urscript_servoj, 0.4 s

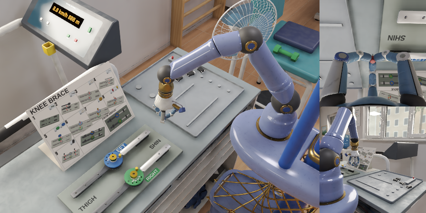R joints -29 31 11 94 -7 54 -16, 449 304 102, 1 1 -100, 50 86 1, 8, tips 0 -12 132, 10 6 132, -10 5 132. Torso joints 538. Base. Camera -128 1030 1138, 44 -53 -72, -76 -65 1
servoj([-0.5139, 0.5443, 0.2001, 1.6439, -0.1252, 0.9501, -0.2878])
rq_move(242)
set_thumb([0.000, -0.012, 0.132])
set_index([0.010, 0.006, 0.132])
set_middle([-0.010, 0.005, 0.132])
set_torso([0.538])
set_base([0.000, 0.000, 0.0000])

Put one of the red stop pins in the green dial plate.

servoj([-0.6251, 0.6142, 0.2470, 1.5390, -0.1664, 0.9826, -0.2842])
rq_move(255)
set_thumb([0.000, -0.008, 0.130])
set_index([0.005, 0.003, 0.129])
set_middle([-0.005, 0.002, 0.129])
